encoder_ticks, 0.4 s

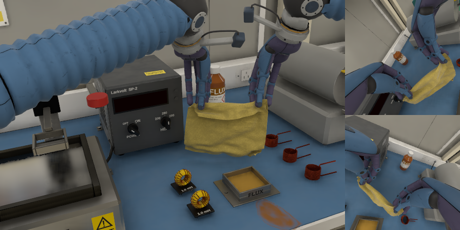R joints 112 44 -92 108 -100 79 -86, 744 -114 158, -15 34 -93, 90 -35 -28, 0, tips 13 34 144, 24 43 143, 6 47 143, -10 41 137. L joints 104 32 -84 99 73 -68 42, 798 -3 156, -2 -2 -100, -87 49 1, 0, tips 14 -31 144, 23 -43 142, 7 -44 142, -11 -42 138. Torso joints 228. Camera 144 291 463, 86 -29 -43, -35 -94 -5
3322,2544,996,3275,911,2948,1068,0,13,34,144,24,43,143,6,47,143,-10,41,137,3234,2409,1090,3171,2881,1272,2526,0,14,-31,144,23,-43,142,7,-44,142,-11,-42,138,228

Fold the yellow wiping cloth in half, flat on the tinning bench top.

3322,2544,996,3274,910,2948,1067,0,15,45,143,21,36,139,6,42,141,-10,42,137,3233,2409,1091,3171,2882,1273,2525,0,16,-57,141,19,-31,136,6,-36,139,-11,-42,138,228
